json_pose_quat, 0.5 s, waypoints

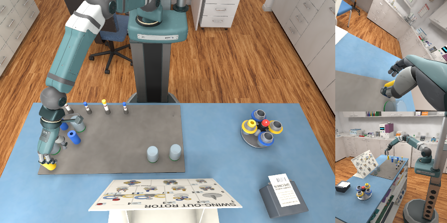R 735 -327 128, -1 0 -100, 89 -45 -1, 44, tips 15 18 124, 21 76 125, 4 77 125. Base. Camera 1039 51 862, -56 5 -83, 2 100 4
{"arm": {"position": [0.735, -0.327, 0.128], "rotation": [0.004, -0.852, -0.523, 0.003], "gripper": 0.044, "thumb": [0.015, 0.018, 0.124], "index": [0.021, 0.076, 0.125], "middle": [0.004, 0.077, 0.125]}, "base": [0.000, 0.000, 0.000]}

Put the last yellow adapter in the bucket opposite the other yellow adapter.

{"arm": {"position": [0.747, -0.397, 0.108], "rotation": [0.001, -0.870, -0.492, -0.002], "thumb": [0.015, 0.017, 0.124], "middle": [0.004, 0.078, 0.125]}, "base": [0.000, 0.000, 0.001]}
